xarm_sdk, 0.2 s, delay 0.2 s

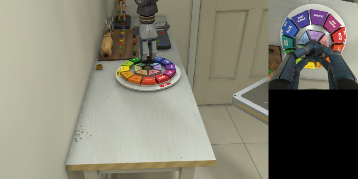R 807 105 83, 0 0 -100, -91 41 0, 0, tips 19 -5 146, 18 8 146, -18 7 145, -18 -6 145. Base. Camera 14 685 550, 71 -45 -54, -56 -83 -5
arm.set_servo_cartesian([807.5, 105.1, 83.4, -179.8, 0.2, -114.4])
arm.set_gripper_position(0)
arm.move_thumb(19.1, -5.3, 145.8)
arm.move_index(18.4, 8.0, 145.6)
arm.move_middle(-18.4, 7.3, 145.0)
arm.move_ring(-18.4, -6.3, 145.0)
base.move(0.0, 0.0, 0.0)

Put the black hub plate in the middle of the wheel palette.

arm.set_servo_cartesian([807.9, 105.5, 79.5, -179.8, 0.2, -114.4])
arm.move_thumb(18.5, 0.7, 142.9)
arm.move_index(18.4, -2.4, 141.0)
arm.move_middle(-18.4, -0.4, 141.5)
arm.move_ring(-18.4, 2.1, 141.4)
